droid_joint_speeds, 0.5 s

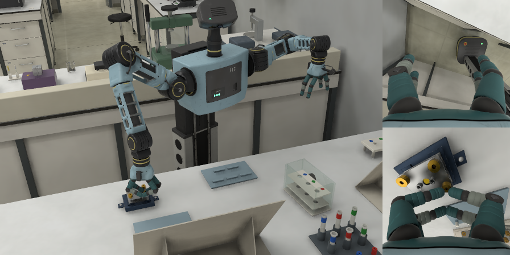R joints 4 134 -55 124 -72 27 137, 271 -515 51, 10 -9 -99, 70 72 0, 5, tips 19 -10 109, 19 11 109, -19 6 107, -19 -6 107. L joints 97 110 -77 134 -78 106 -64, 279 402 211, 0 0 -100, 0 -100 0, 112, tips 19 66 131, 19 -66 131, -19 -66 131, -19 66 131. Torso joints 756. Base. Camera 1362 -1052 988, -72 50 -48, 59 81 -4

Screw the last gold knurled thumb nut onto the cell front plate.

[-0.09, 0.04, 0.04, -0.01, 0.07, -0.01, 0.32, 0.86, 0.000, -0.024, 0.008, 0.000, 0.027, 0.011, 0.000, 0.020, 0.007, 0.000, -0.021, 0.008, 0.00, -0.01, 0.00, 0.00, 0.00, 0.00, 0.00, 0.00, 0.000, 0.000, 0.000, 0.000, 0.000, 0.000, 0.000, 0.000, 0.000, 0.000, 0.000, 0.000, 0.000, 0.000, 0.000, 0.000]
